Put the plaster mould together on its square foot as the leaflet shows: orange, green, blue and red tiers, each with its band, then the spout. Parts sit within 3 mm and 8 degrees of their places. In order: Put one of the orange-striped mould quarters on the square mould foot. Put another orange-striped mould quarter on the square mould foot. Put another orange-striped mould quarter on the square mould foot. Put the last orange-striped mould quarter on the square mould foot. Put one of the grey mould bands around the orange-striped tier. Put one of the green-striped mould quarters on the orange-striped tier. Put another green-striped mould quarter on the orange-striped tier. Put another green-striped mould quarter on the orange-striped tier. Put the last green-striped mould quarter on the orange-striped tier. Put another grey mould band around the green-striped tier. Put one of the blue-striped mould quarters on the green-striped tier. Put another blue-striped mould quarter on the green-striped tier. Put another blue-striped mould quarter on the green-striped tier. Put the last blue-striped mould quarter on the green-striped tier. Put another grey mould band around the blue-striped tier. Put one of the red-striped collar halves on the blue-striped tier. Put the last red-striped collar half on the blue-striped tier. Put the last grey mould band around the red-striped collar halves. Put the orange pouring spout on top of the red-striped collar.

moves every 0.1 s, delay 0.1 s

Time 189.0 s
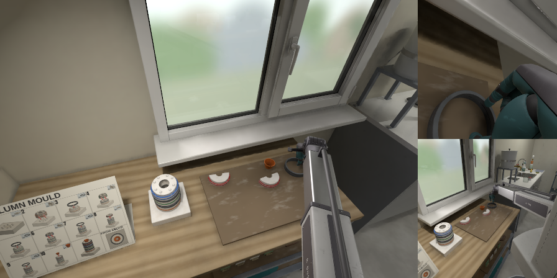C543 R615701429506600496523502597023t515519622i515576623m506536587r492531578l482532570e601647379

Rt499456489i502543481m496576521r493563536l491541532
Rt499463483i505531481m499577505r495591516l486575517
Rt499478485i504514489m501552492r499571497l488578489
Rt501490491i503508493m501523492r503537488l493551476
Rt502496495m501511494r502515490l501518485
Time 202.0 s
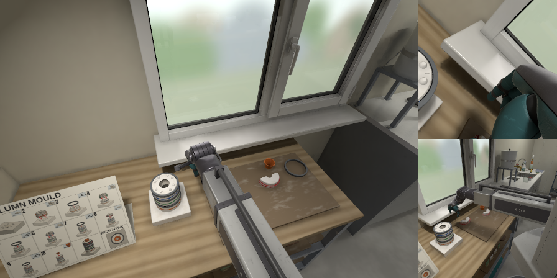C542 R487672391503600502465499594033t515513622i515586622m506536587r492532578l482532570e507620341

R540529520500505501500t500498500i500491500
R538531518500506501500t501510498i502479498m500499497r500499497l501500498
R537534517500506500500t500496500i500499500m500501500r499500500l500500501
R535535517499506500500t500498500m500500501l500500501
R529533514499506501500t500497501i499506501r500500501
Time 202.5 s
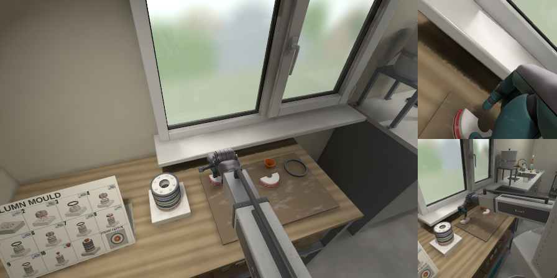C542 R508690401501600500476500597022t515517622i516572623m506536586r491531578l482532570e523634350

R521528510500505501500t500502500i499504500
R513519506501504500500
R506508503
hold
R501499500500500500500
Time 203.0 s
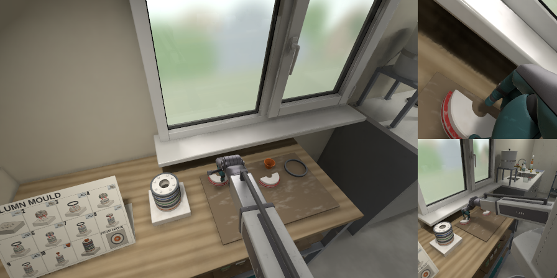C543 R513704405500600500482500598025t515517622i515578623m506536587r492531579l482532570e527648354

hold
R501505499
R500515498
R500519499
R501517499
R502511500
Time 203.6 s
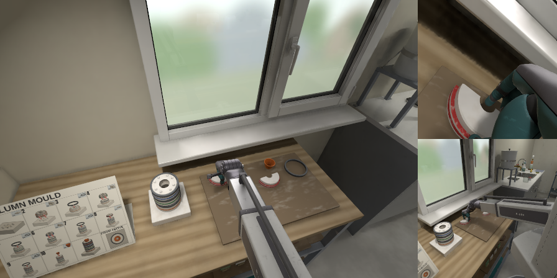C542 R515708405500600500482500598025t515517622i515578623m506536587r492531579l482532570e529651354

hold
R501501500
Rt500501500i500499500
Rt500505500i500495500
hold
Ri500495500
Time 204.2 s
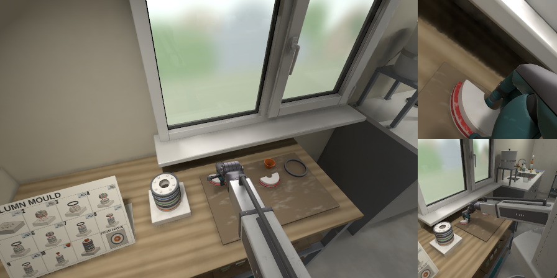C542 R515709405500600500482500598020t515520622i515574623m506536587r492531579l482532570e529652354

Rt500503500i500494500
Rt500503500i500494500
Rt500503500i500498500
Rt500501500i500496500
Rt500507499i501490499m500500498r500499498l501500499
Rt501513496i502483497m500498496r500499496l501499496
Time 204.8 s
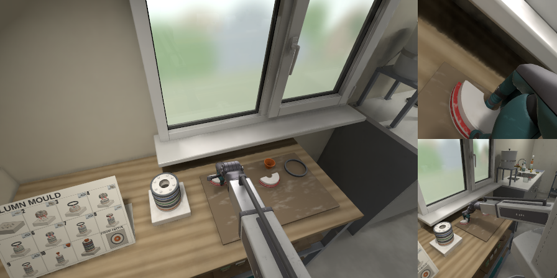C543 R513712405500600500482500598016t515522622i515571623m506536587r492531579l482532570e527655354

Rt502517495i503481496m500498496l502499496
Ri503483496m500498496r500499496l502499496
R501499500t502519495i503483496m500498496r500499496l502500496
R501497500m500498496r500499496l501499496
R501494500m500499496r500499496l501499496
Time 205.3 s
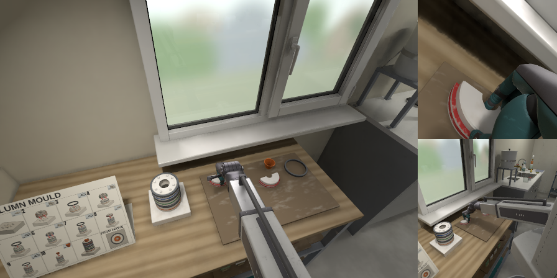C543 R513712405500600500482500598013t515523622i516567623m506534582r492530574l484531565e527655354

R501485500t501513497i500488498m501499496r500499496l500499496
R501476501t501509498i500492499m501499496r500499496
R501472501t501510498m500499496r500499496l500501499
R501477500t502512497i502489498m500500496r500499496l500501499
R501487500t502514497i502488498r500500496l500501499
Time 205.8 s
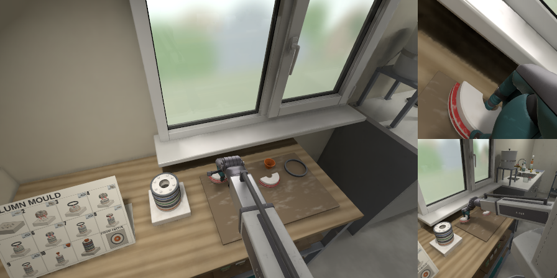C543 R513702405500600500482500598013t515522622i515568623m507532576r492528569l484530559e527647353

R501495500t502516496i502486497m500500497l500501499
Rt502518495i502484497m500500497r500500497
Rt502519494i502482496r500500497
R500497500l501500500
R496486497500496500500t502518495r500501498
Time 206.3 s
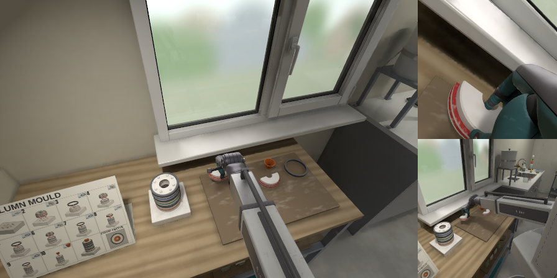C543 R513699405500600500482500598012t515523622i515567623m507532571r492528565l483531557e527644353

R490473493500491500500
R483465489499488500500
R477460486499487500500
R473460483500486500500
R470463480500486501500
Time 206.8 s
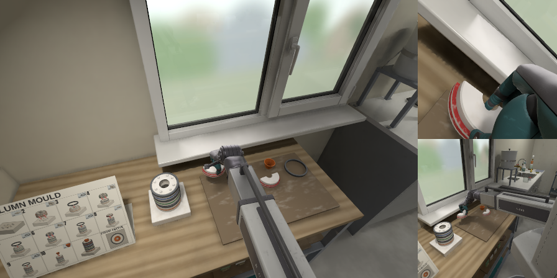C543 R504682399501600500463500593012t515523622i515567623m507532571r492529564l483531556e522628349

R468467479500487501500
R465469478499487500500
R463473477499486500500
R462477476500485501500
R460481475500484501500
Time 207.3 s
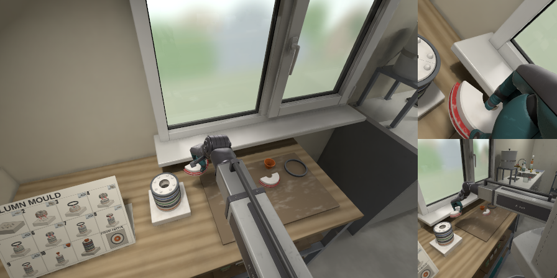C542 R489663388502600500443501582012t515523622i515567623m507532571r492529564l483531556e515614343

R459487475499483500500
R461497476499483500500
R466506478499483501500
R474513483499484501500
R483517489500487501500
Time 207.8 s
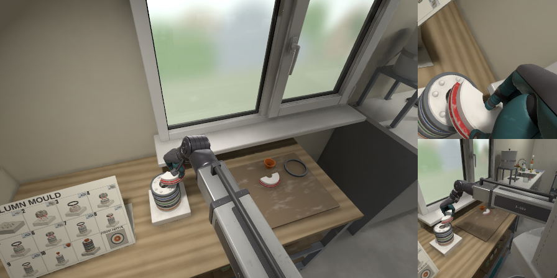C542 R467659374502600501420501560012t515523622i515567623m507532571r492529564l483531556e502611337

R492511495500493501500
hold
hold
R502500501
hold
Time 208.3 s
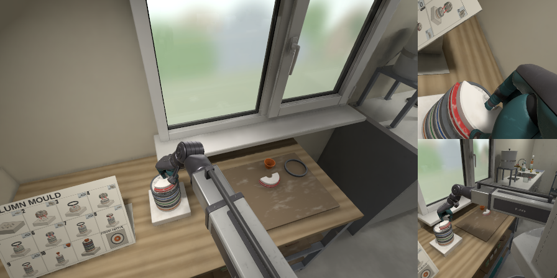C543 R460667370501600501413500550012t515523622i515567623m507532571r492529564l483531556e498618337

hold
R502504501500499500500
R502509501
R502509501500499500500
R502506500
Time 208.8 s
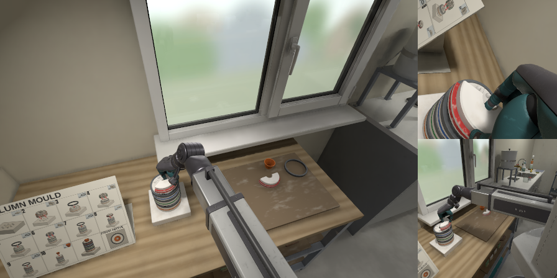C542 R462667371501600501413501549012t515523622i515567623m507532571r492529564l483531556e500617337

R501505500
R501504501t501514497i502487498
R501502501t500505499i500496499r500500499
Rt500499500i500501500r500500501
Rr499500500
